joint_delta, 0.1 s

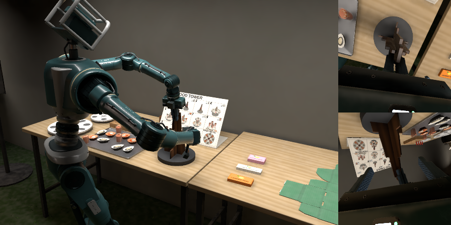R joints 42 65 -67 96 -34 39 -93, 468 -193 946, 29 88 -37, -95 31 0, 110. L joints 97 -3 -108 69 92 -79 107, 511 -50 988, 17 12 -98, 56 -83 0, 6. Torso joints 454. Base. Camera -264 -1389 1543, 46 83 -32, 88 -48 0

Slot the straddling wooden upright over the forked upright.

R501498499497499501501500 L492500496494495506496494 B500500500
